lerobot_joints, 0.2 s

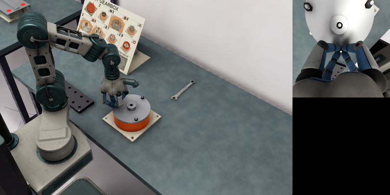R joints -51 85 -8 137 0 51 163, 367 -10 954, 0 0 -100, -96 30 0, 10, tips 0 -15 156, 15 0 156, 0 14 156, -16 0 156. Torso joints 590. Base. Camera -242 -740 1966, 52 46 -72, 67 -74 0
{"j1.pos": -50.6, "j2.pos": 85.2, "j3.pos": -8.3, "j4.pos": 137.1, "j5.pos": -0.3, "j6.pos": 51.0, "j7.pos": 162.8, "grip.pos": 6, "thumb_x.pos": 0.0, "thumb_y.pos": -15.3, "thumb_z.pos": 155.8, "index_x.pos": 14.8, "index_y.pos": 0.0, "index_z.pos": 156.3, "middle_x.pos": 0.0, "middle_y.pos": 14.1, "middle_z.pos": 156.2, "ring_x.pos": -16.1, "ring_y.pos": 0.0, "ring_z.pos": 156.2, "t1.pos": 590.1, "forward.pos": 0.0, "left.pos": 0.0, "turn_left.pos": 0.0}

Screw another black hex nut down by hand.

{"j1.pos": -50.1, "j2.pos": 84.8, "j3.pos": -8.7, "j4.pos": 137.3, "j5.pos": -0.4, "j6.pos": 51.3, "j7.pos": 150.8, "grip.pos": 5, "thumb_x.pos": 0.0, "thumb_y.pos": -14.7, "thumb_z.pos": 155.6, "index_x.pos": 13.6, "index_y.pos": 0.0, "index_z.pos": 155.7, "middle_x.pos": 0.0, "middle_y.pos": 13.1, "middle_z.pos": 155.6, "ring_x.pos": -15.8, "ring_y.pos": 0.0, "ring_z.pos": 155.7, "t1.pos": 589.9, "forward.pos": 0.0, "left.pos": 0.0, "turn_left.pos": 0.0}
